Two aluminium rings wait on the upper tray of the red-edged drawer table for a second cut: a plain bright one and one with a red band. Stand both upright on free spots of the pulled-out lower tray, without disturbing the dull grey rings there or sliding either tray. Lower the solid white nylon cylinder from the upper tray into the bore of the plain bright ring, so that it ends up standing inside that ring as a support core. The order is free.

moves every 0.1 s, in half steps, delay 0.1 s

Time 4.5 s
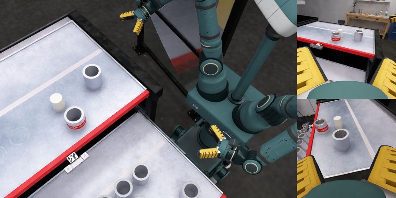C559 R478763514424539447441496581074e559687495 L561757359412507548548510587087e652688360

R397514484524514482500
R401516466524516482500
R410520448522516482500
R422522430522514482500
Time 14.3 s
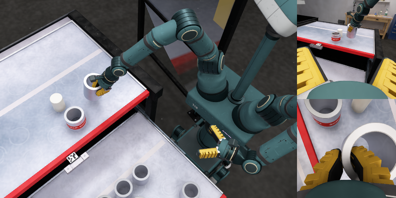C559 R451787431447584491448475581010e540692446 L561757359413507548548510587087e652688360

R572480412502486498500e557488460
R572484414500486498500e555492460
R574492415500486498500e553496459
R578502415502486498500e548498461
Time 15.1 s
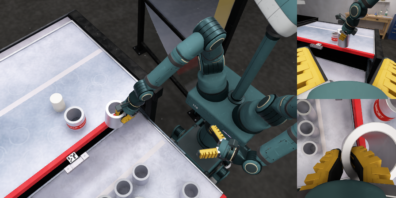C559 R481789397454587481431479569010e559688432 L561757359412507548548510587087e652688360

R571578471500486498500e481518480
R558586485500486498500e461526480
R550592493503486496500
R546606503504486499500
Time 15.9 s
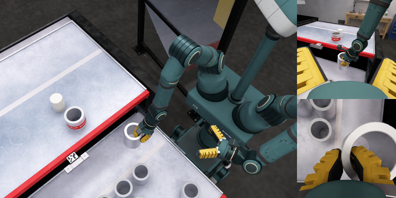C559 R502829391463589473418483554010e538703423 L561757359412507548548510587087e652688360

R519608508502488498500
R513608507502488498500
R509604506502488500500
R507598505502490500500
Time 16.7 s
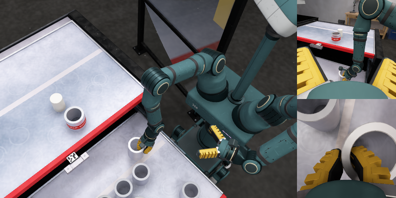C559 R506871392471590468411486543010e514741414 L561757359412507548548510587087e652688360

R500524502500498502540e500524488
R500512502500500502540e502512492
R501502504502500500540e505502493
R502500502502500502540e503500496
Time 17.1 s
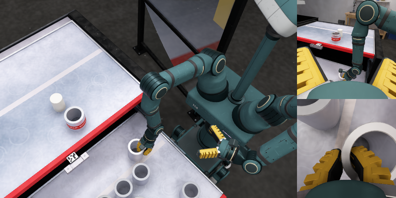C559 R506875392471590468410486542011e513747413 L561757359412507548548510587087e652688360

R502500502500500502532e503500496
Re503500496
hold
hold
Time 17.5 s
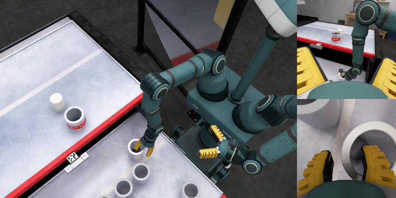C559 R506875392470590467410486542049e513747413 L561757359412507548548510587087e652688360

R500486502
R498468502
R493442503
R487426504
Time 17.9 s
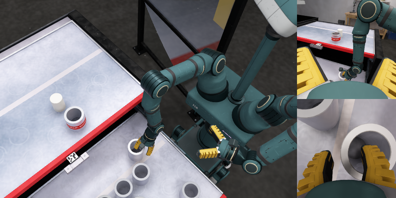C559 R505871392470590468410486542049e514744413 L561757359412507548548510587087e652688360

R475410503502504502500
R463406503502506502500
R453400503499508504500e531410539
R450400507499508504500
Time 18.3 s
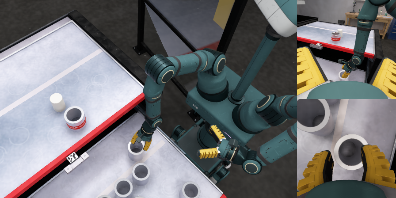C559 R499852393468590469412484544049e517727420 L562757359413507548548510587087e652688360

R448402504499508506500
R444400503499510506500
R444404505501510506500
R442406505501510506500
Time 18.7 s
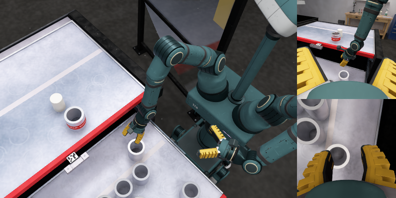C559 R489831394463588470416481550049e525710429 L561757359413507548548510587087e652688360

R438408504499510506500
R434412505499510506500
R427412506499510506500
R427416506501510506500
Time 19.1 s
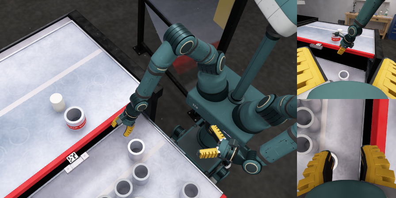C559 R475812396457586473420478556049e533700435 L561757359412507548548510587087e652688360

R423420507501510506500
R417426506499510506500
R409432509499510506500e493504503
R405444508501510506500e482512500
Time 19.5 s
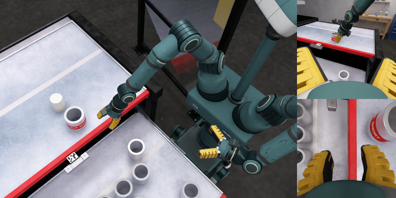C559 R459796397452584475425475561049e538697436 L562757359412507548548510587087e652688360

R398456509501510506500e468524496
R394470510499508506500e459534492
R404492510499506506500e453540491
R419510509499506504500
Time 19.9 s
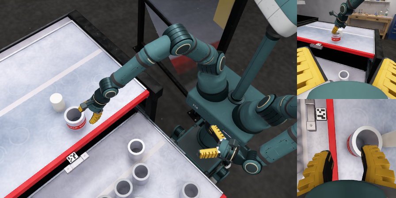C559 R438788400447582479430473566049e532701435 L562757359412507548548510587087e652688360

R446522504499504504500
R471524502
R488516500500502502500
hold
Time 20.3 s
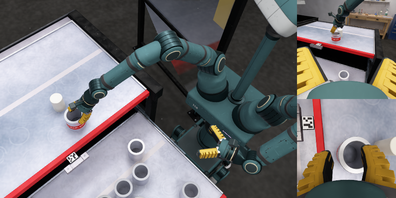C559 R428792401445581480432471568049e524709434 L561757359412507548548510587087e652688360

hold
hold
hold
R500514502
R500528502
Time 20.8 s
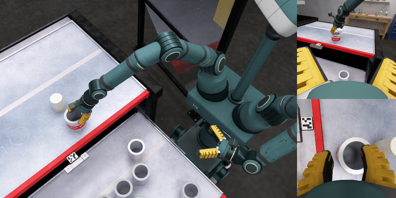C559 R428792401445581480433471568049e524709433 L561757359412507548548510587087e652688360

R498546500
R498554500
R500560500
R502556498500500500460
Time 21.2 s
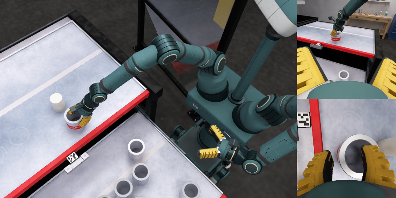C559 R427800401445581480433471568049e521713432 L562757359412507548548510587087e652688360

R505544497500500500460
R507530495500500500460
R507514495
R504504499500500500461
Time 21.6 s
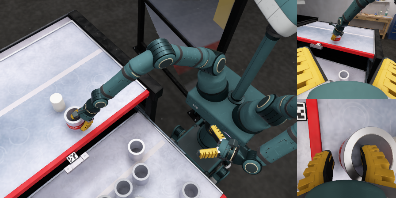C559 R428810400445581480433471568040e518717431 L561757359412507548548510587087e652688360

hold
hold
hold
hold
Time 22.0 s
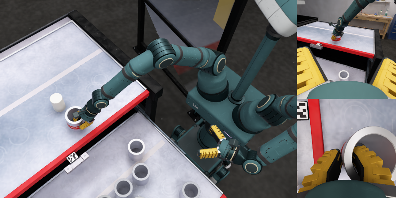C559 R429810400446582480433472568016e518717431 L562757359412507548548510587087e652688360

R496504501
R496502501
R496494501
R496482501
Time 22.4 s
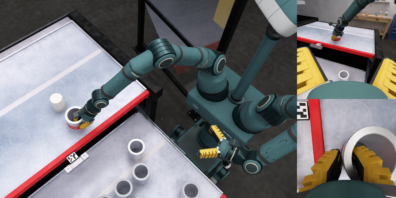C559 R429810400446582480432473568015e518717431 L562757359412507548548510587087e652688360

R496464501
R498450500
R504448501
R504462501501500504500
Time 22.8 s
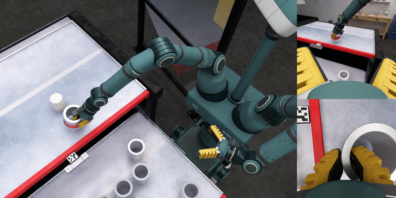C559 R428805400446582480432473568011e520715432 L561757359413507548548510587087e652688360

R500480500
R500492500
hold
hold
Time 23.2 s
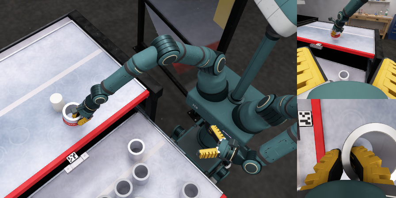C559 R429800400445581480433472568011e521712432 L561757359412507548548510587087e652688360

hold
R516490499502498502500
R536486495502496502500
R561480490502494500500
R580478487502492498500
R597480484502488498500
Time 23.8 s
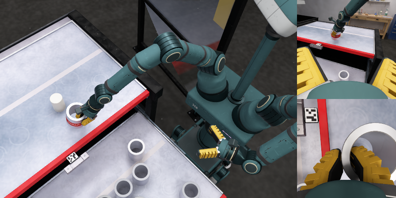C559 R435799399446581479431472567011e525708432 L561757359413507548548510587087e652688360

R609484483502486498500
R616490480502486498500
R618496480503486496500
R616506480503484496500
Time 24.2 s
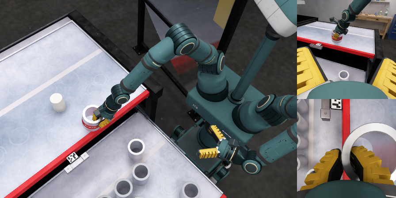C559 R456796395450583474425473560010e537698434 L561757359413507548548510587087e652688360

R614512481501484496500
R613522483501484496500
R611528483503484496500
R609538483503484496500
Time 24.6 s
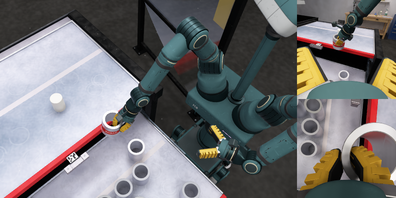C559 R479799391456584469418476552010e545692436 L561757359413507548548510587087e652688360

R603542483501484496500
R599552485501484496500e500512478
R594558486503484496500e496518467
R591564485503484496500e490528455
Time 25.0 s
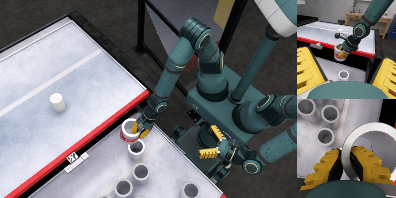C559 R501808387463586465412478541010e547692434 L561757359412507548548510587087e652688360

R588570487501484496500e486538446
R584578488501484496500e482548435
R580582489503484496500e483558429
R573586490503484496500e484570424
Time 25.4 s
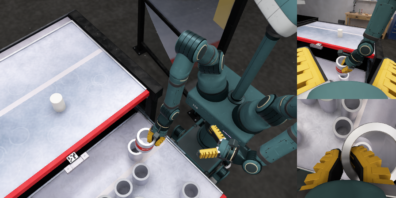C559 R519824383470587461407482531010e543700424 L561757359412507548548510587087e652688360

R567586493500486498500e486576424
R560592493500486498500e484588424
R554594494500486498500e490596427
R548600495503486496500e493604431
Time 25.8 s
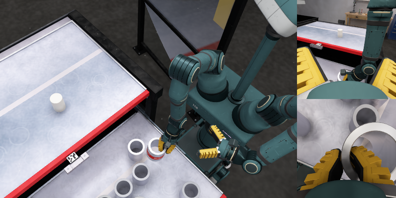C559 R533843380477588459403484520010e538716408 L561757359412507548548510587087e652688360

R542600494502486498500e493606440
R533598498502488498500e491606451
R523590498500490498500e495600462
R510572500500494500500e499580473
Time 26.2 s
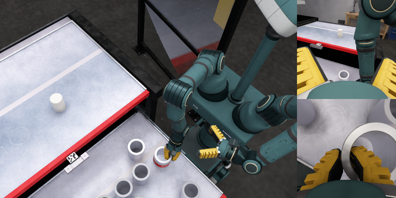C559 R542865379484589458401487510010e535738396 L561757359412507548548510587087e652688360

R504556503e497562483
R500534502e493540495
R500526502500500500540e492528498
R500512500500500500540e496512499
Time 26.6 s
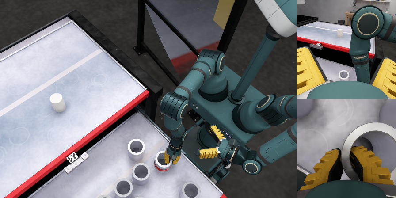C559 R544878379486589457401489508010e533752393 L561757359412507548548510587087e652688360

R500502502500500502540
R500500502499500504540
R500500502500500502540 L500500500
hold
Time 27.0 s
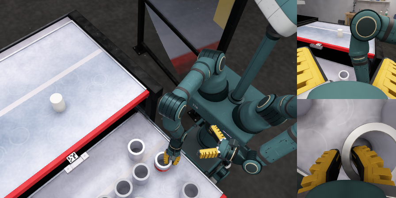C559 R544880379486589457401489508031e532754393 L561757359412507548548510587087e652688360

hold
hold
R500484500
R498466500
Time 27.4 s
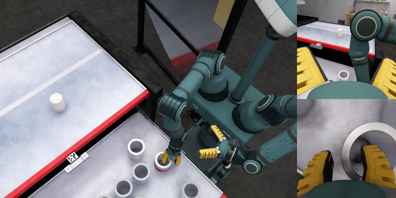C559 R544879379486589457401488508049e532754393 L561757359412507548548510587087e652688360

R492442500
R483424503500502500500e503420525
R466412506498508500500e498406540
R449410508498514502500e489406555
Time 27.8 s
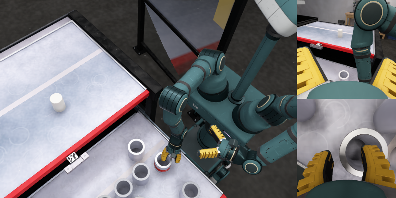C559 R542869379486589457401488508049e532742396 L561757359412507548548510587087e652688360

R431412509498516502500e483408568
R421412509496518501500e483412574
R417420508496518499500e485424577
R413424507496520499500
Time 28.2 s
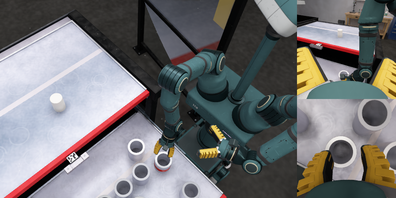C559 R529850381480588456403488519049e529723409 L561757359413507548548510587087e652688360

R409430509496520501500
R404432510496522501500
R404438510496522501500
R402438511496522501527
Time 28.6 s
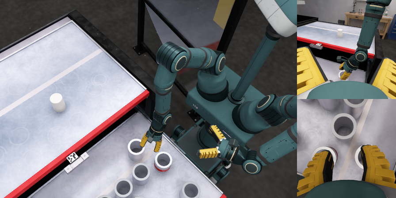C559 R511835383474587457406489533049e527711425 L561757359413507548548510587087e652688360

R401442515496522501500
R401444515496522501500
R400446519496524501500
R398448521496524501500
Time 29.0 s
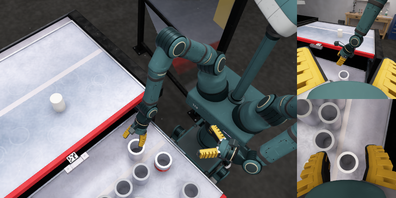C559 R490823386467585459413489548070e526705437 L561757359412507548548510587087e652688360

R398452523496522501500
R397452525496522501500
R399454529496524501500
R401456529494524501500
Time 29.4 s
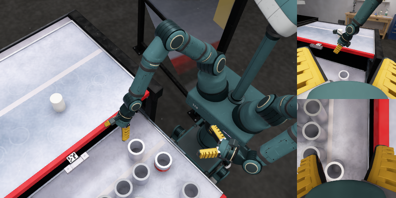C559 R469812391460584463422491562077e525703443 L561757359412507548548510587087e652688360

R400458531494522501500
R395460537496522501500
R399464539496522501500
R400464542496522501500
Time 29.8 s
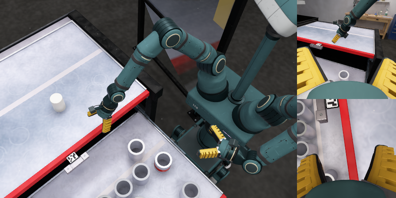C559 R448803399454582467434493574077e523705446 L561757359412507548548510587087e652688360

R399464546496522501500
R401468548496522501500
R400472552496522501500
R404476553496520501500
